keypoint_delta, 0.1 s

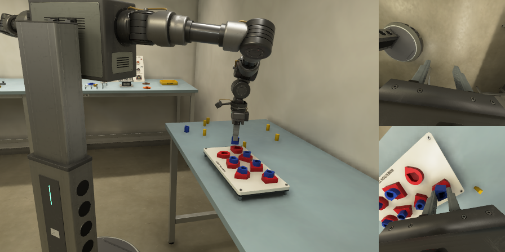R 216 406 1125, 0 100 0, 9 0 100, 24. L -699 352 1587, 0 100 0, -12 0 99, 56. Base. Camera 1357, 1 31 95, 100 -4 0

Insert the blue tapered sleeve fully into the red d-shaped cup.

R501505499501499503499500495 L500500501 B500500500
